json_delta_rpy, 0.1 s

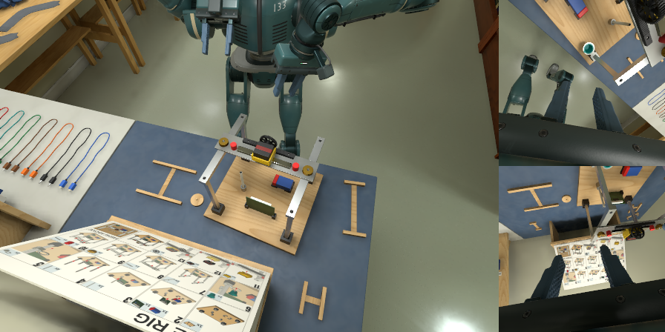R 346 -102 358, 76 -8 -64, 10 99 0, 51. L 444 82 308, 2 -28 -96, 30 -92 27, 34. Base. Camera 968 60 805, -51 -9 -86, -8 100 -6

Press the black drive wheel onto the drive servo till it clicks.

{"left": {"position": {"x": 2.4, "y": -2.0, "z": -17.5}, "rotation": {"roll": -3.5, "pitch": 2.2, "yaw": 4.6}}}
